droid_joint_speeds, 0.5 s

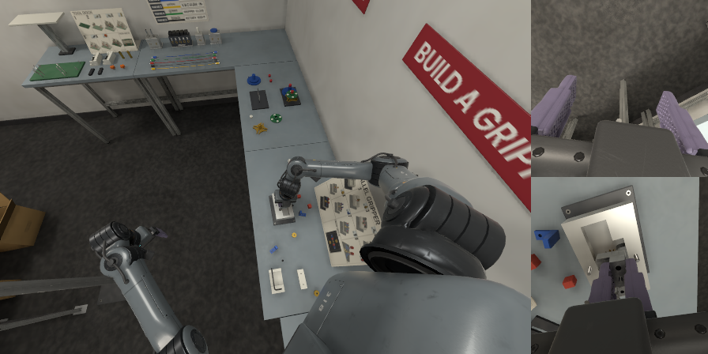R joints 1 51 -30 105 -70 -43 -26, 313 -315 998, 4 4 -100, 73 68 6, 16. L joints 29 -4 -6 70 -4 -99 10, 587 173 1096, 0 0 -100, 0 -100 0, 94. Torso joints 718. Base. Camera 200 -49 1831, 29 -35 -89, -77 -64 0

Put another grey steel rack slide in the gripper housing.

[-0.13, 0.03, -0.11, 0.02, 0.29, -0.04, -0.26, 1.00, 0.00, 0.00, 0.00, 0.00, 0.00, 0.00, 0.00, 0.00, 0.000, 0.000, 0.000, 0.000]
